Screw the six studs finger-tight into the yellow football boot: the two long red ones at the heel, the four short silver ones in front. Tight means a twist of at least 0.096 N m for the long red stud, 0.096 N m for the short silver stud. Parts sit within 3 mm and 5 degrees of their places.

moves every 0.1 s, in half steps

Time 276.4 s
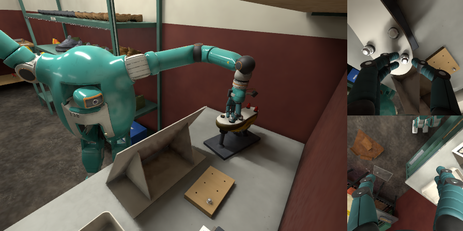C530 R333534359500600500600500508126t500425646i512574647m488574647e303496424 L571601420499600499513500401026t500522645i512479646m488479647e535545485

L499500498502386499500
L500500500502386499500e500496500
L498500501500386500500
L498500501500386500500e498496501
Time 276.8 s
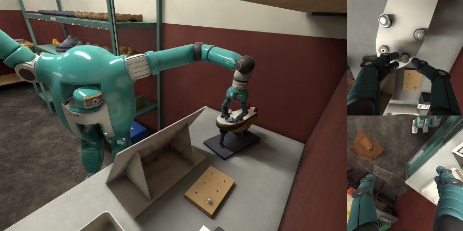C530 R333534359500600500600500508126t500425646i512574647m488574647e303496424 L571601420500600500584500446026t500522645i512479646m488479647e534543485

L501502502500384500500
L500500500500386500500e499496498
L500500500500386500500
L500500500500386500500e500496497
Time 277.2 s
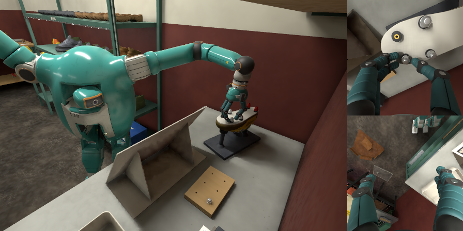C530 R333534359500600500600500508126t500425646i512574647m488574647e303496424 L571601420500600500598500520026t500522645i512479646m488479647e534542485

L500498497500386500500
L502500499500386500500e500494497
L500502500500390500500
L500500500500418500500
